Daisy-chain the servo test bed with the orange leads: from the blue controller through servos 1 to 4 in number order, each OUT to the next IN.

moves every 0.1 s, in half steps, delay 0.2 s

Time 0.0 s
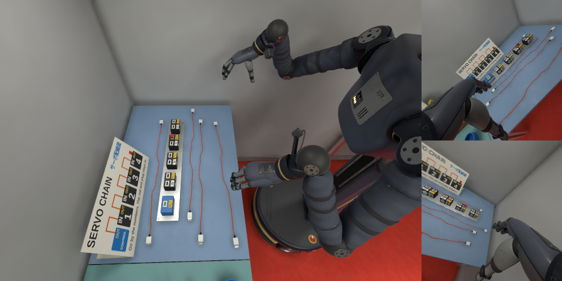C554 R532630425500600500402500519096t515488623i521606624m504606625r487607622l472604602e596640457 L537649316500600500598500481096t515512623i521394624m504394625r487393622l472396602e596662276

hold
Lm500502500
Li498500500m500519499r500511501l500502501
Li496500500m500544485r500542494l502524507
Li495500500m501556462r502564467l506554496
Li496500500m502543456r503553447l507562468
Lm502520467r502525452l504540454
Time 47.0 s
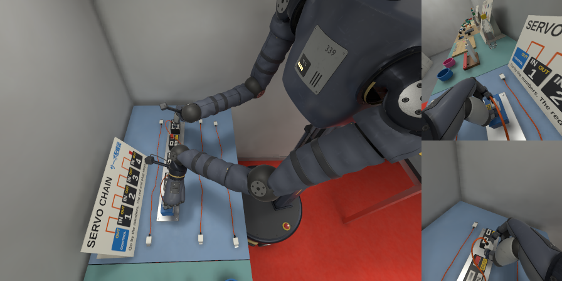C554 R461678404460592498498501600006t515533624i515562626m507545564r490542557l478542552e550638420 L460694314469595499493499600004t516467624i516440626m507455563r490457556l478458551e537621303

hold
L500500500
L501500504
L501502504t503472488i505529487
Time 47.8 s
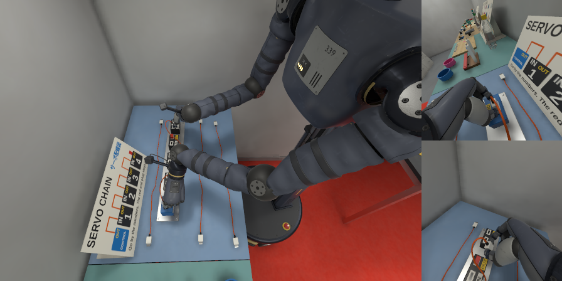C554 R461678404460592498498501600006t515533624i515562626m507545564r490542557l478542552e550638420 L460694315469595498492500600005t516467624i516439626m507455563r490457556l478458551e537621303

L501502506
Li506532484
L501504504
L500506502
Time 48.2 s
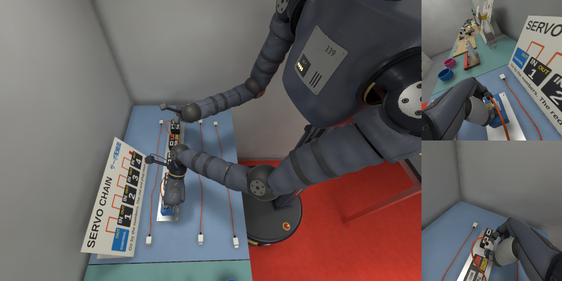C554 R461679404460592498498501600006t515533624i515562626m507545564r490542557l478542552e550638420 L460694315469595498492500600004t516466624i516439626m507455563r490457556l478458551e537621303

hold
L500508502
L500506502
L503504503
hold
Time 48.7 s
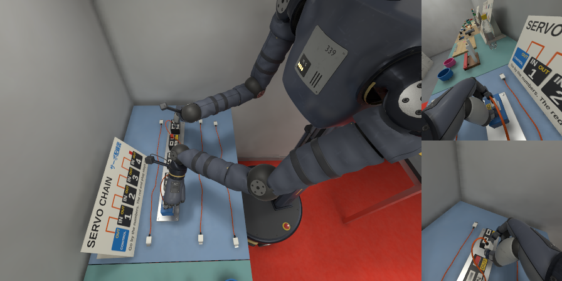C554 R461678404460591498498501600006t515533624i515562626m507545564r490542557l478542552e550638420 L460694315469595498492500600004t516466624i516439626m507455563r490457556l478458551e537621303

L502506501
hold
L502508501
L500508500
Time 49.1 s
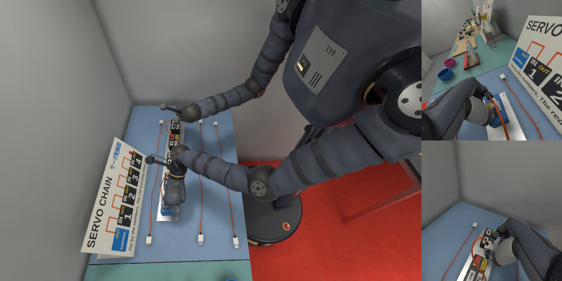C554 R461678404460592498498501600006t515533624i515562626m507545564r490542557l478542552e550638420 L460694315469595498492500600004t516467624i516439626m507455563r490457556l478458551e538621303

Rt502508497 L502506501
L504504499
hold
L502506500
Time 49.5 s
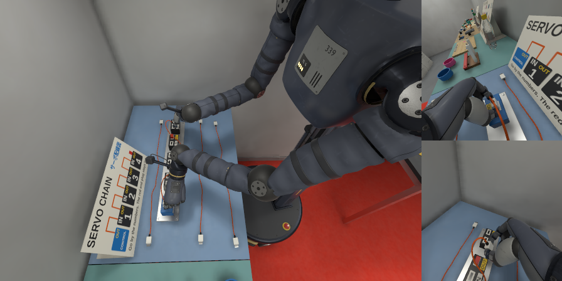C554 R461678404460592498498501600006t515533624i515562626m507545564r490542557l478542552e550638420 L460694315469595498493500600004t516467624i516439626m507455563r490457556l478458551e538621303

L502508500
hold
Rt500507498 L502508500
L504506499
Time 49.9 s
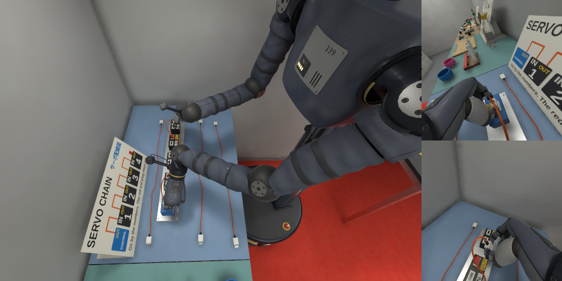C554 R461678404460591498498501600006t516533624i515562626m507545564r490542557l478542552e550638420 L460694315469595498493499600004t516467624i516439626m507455563r490457556l478458551e538621303

L501506498
hold
hold
hold
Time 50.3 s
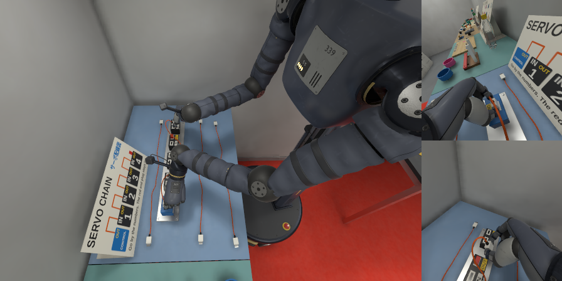C554 R461678404460592498498501600006t515533624i515562626m507545564r490542557l478542552e550638420 L460694314469595498493499600004t516467624i516440626m507455563r490457556l478458551e538621303

L500508498
L498510499e492494502
L500512498e490492502
L500516498e493492504
L500520498e493494506
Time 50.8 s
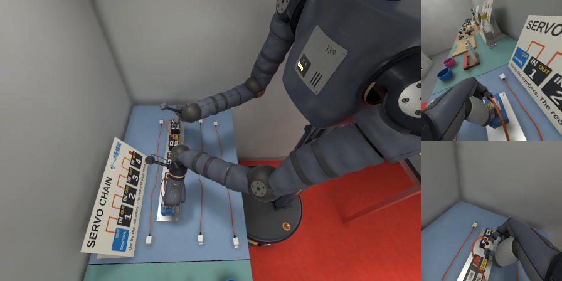C554 R461678404460591498498501600006t515533624i515562626m507545564r490542557l478542552e550638420 L460694314469595498493499600004t516467624i516440626m507455563r490457556l478458551e537620302

L500520498e493496506
L500516498e494496501
L500512498e495496497
hold
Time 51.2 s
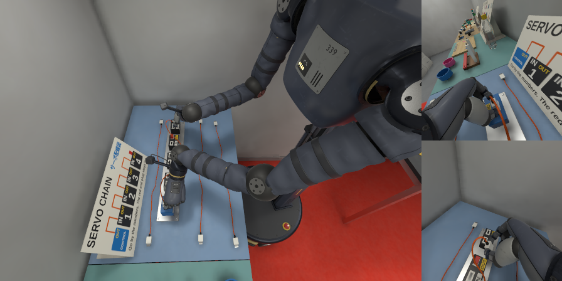C554 R462678404459591498498501600006t515533624i515562626m507545564r490542557l478542552e550638420 L460695314469595498493500600004t516467624i516440626m507455563r490457556l478458551e535619302

hold
hold
L500510498t501484495i502517494
L500508498t499500500i500501500
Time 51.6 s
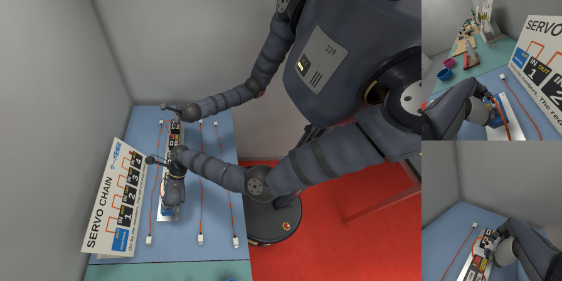C554 R461678404460591498498501600006t515533624i515562626m507545564r490542557l478542552e550638420 L460695314469595498493500600004t516467624i516440626m507455563r490457556l478458551e535619301

Lt500501500i500498500
L502508500t500502500i500497500
Lt500503500i500496500
Lt500505500i500495500m500500502r500501502l500501501
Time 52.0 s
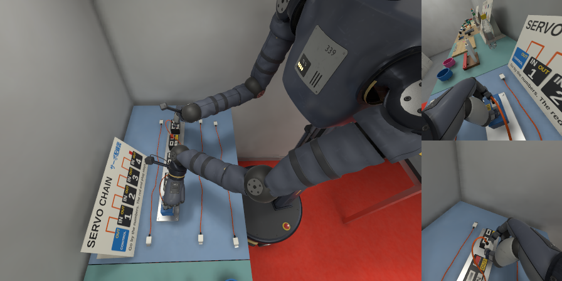C554 R461678404460592498498501600006t515533624i515562626m507545564r490542557l478542552e550638420 L460695314469595498493499600007t516469625i516438626m507455563r490457556l478458551e535619301

Lt499505500i499494500m500501507r501503503l501502505
Lt499505500m500502508r500502506l501501503
Lt498505500i498495500m499501507r500501504l501502506
Li498495501m499500505r500500503
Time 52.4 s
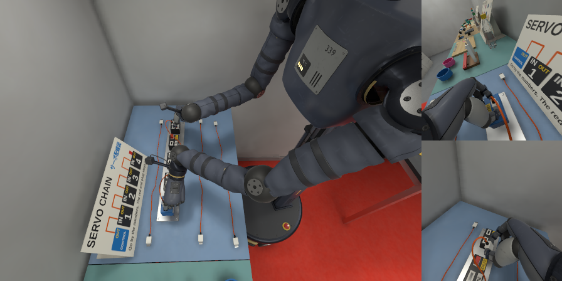C554 R461678404460592498498501600006t515533624i515562626m507545564r490542557l478542552e550638420 L460695314469595498493499600010t516471624i516435625m507457568r490460559l478460554e535619301

L502504500500500500500t498504501m499500502r500500502
L500498500499502502500t499498500i499500500m500499502r500500504l500500502
L500494498499506504500t500490498i501507498m500499499r500500501l501500500
L500488498499506506500t501484496i502515496m500500497r500499498l501499497
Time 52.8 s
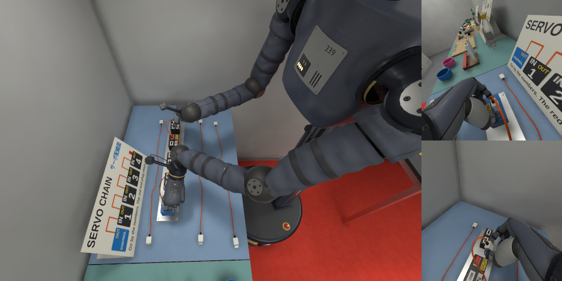C554 R461678404460592498498501600006t515533624i515562626m507545564r490542557l478542552e550638420 L460695315469595498493499600015t515475624i515433625m506457573r490460563l478461558e535619301

L500484498499506506500t501488497i502511497r500500497l501499497
L498488500499504504500t501495499i501504499m500500497r500500497
Lt501500500i500500501m500500497r500500497l500500498
Lt501501500i500499500m500500497l500500498
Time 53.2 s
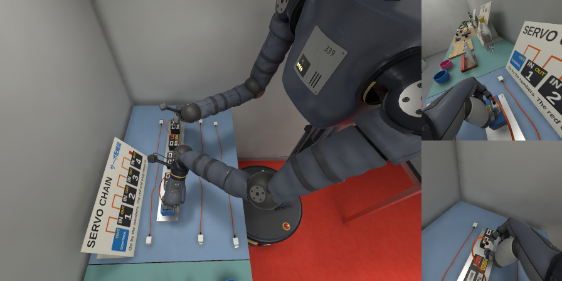C554 R461679404460592498498501600006t515533624i515562626m507545564r490542557l478542552e550638420 L459692314465594499498500600006t515468623i516438624m506457570r490460561l479460556e537620297

Li500499500m500500499r500499499
Lt500500501m500500501r500499501l500500501
Lm500500502r500500503l500500502
Lt500496500i500504500m500500503
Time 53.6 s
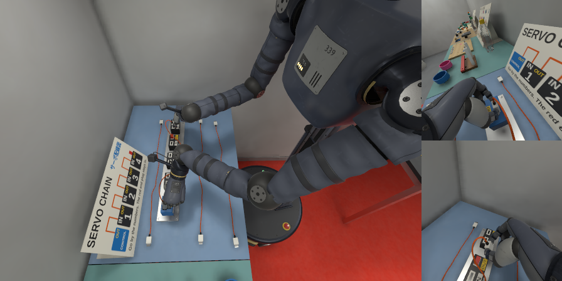C554 R461678404460592498498501600006t515533624i515562626m507545564r490542557l478542552e550638420 L459692314465593499498500600008t515469623i516436625m506457567r490459559l479460554e537620297

Lt501491497i501509498m500499500r500500501
Lt501487496i501512497m500499498r500499498l500499498
Lm500500497r500500497l501499498
Li502512497m500500497r500500497l501499498
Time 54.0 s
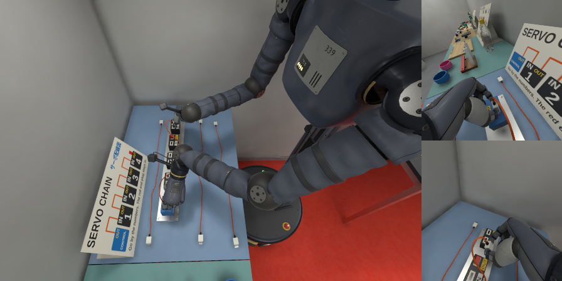C554 R461679404460592498498501600006t515533624i515562626m507545564r490542557l478542552e550638420 L459692314465594499498500600006t515467624i516438625m506456568r490459561l478460556e537620297

Lm500500497r500499497l500499498
Li502512496m500500497r500499497
Lm500499498l500500498
hold
